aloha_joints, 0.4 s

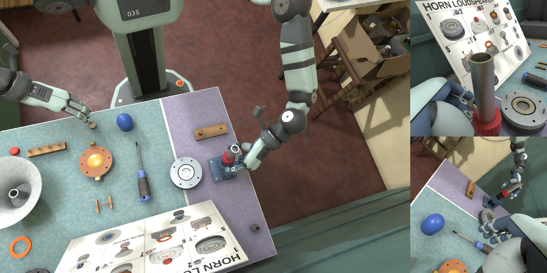R joints 155 2 -56 133 -65 -30 -82, 336 -282 199, 0 0 -100, 48 88 0, 81, tips 13 -10 103, 18 89 104, 3 89 105, -11 90 102. L joints 109 18 15 63 -43 -35 -4, 593 83 124, -38 -55 -74, -83 56 0, 34, tips 13 -8 105, 13 -71 106, 6 -36 62, -8 -34 55. Torso joints 679. Base. Camera 713 -120 807, -28 22 -93, 38 92 10
[1.895, 0.317, 0.264, 1.101, -0.744, -0.619, -0.064, 0.42, 0.013, -0.008, 0.105, 0.013, -0.071, 0.106, 0.006, -0.036, 0.062, -0.008, -0.034, 0.055, 2.705, 0.032, -0.972, 2.323, -1.136, -0.530, -1.429, 1.00, 0.013, -0.010, 0.103, 0.018, 0.089, 0.104, 0.003, 0.089, 0.105, -0.011, 0.090, 0.102, 0.679, 0.000, 0.000, 0.000]

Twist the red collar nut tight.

[2.068, 0.314, 0.180, 1.446, -0.592, -0.241, -0.028, 0.41, 0.013, -0.007, 0.105, 0.013, -0.072, 0.106, 0.006, -0.037, 0.061, -0.008, -0.034, 0.056, 2.704, 0.032, -0.971, 2.322, -1.136, -0.529, -1.429, 1.00, 0.013, -0.010, 0.103, 0.018, 0.089, 0.104, 0.003, 0.089, 0.105, -0.011, 0.090, 0.102, 0.679, 0.000, 0.000, 0.000]
